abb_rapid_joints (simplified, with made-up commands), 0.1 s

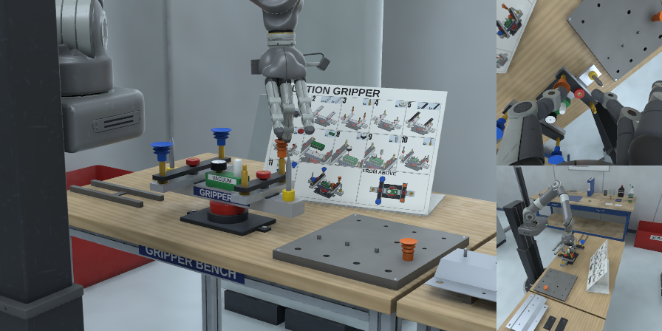R joints -38 52 -68 114 32 66 64, 515 -145 215, -8 -9 -99, -73 -67 12, 44, tips 0 -34 176, 30 124 157, 0 33 178, -30 124 157. Torso joints 941. Base. Camera -924 -1084 555, 79 57 -24, 58 -81 -1
MoveAbsJ [-37.6,51.6,-68.1,113.7,32.2,66.5,64.2], v10, fine, tool0;
g_MoveTo 43.6;
Set_thumb [0.0,-34.0,175.7];
Set_index [30.3,124.3,157.4];
Set_middle [0.0,32.8,177.7];
Set_ring [-30.3,124.5,156.8];
Set_torso [941.0];
Set_base [0.0,0.0,0.0];

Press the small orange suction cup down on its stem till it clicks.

MoveAbsJ [-36.7,52.8,-66.8,113.5,33.6,65.5,64.0], v60, fine, tool0;
g_MoveTo 44.7;
Set_thumb [0.0,-35.5,175.5];
Set_index [30.3,124.8,157.4];
Set_middle [0.0,32.9,177.7];
Set_ring [-30.3,123.7,157.4];
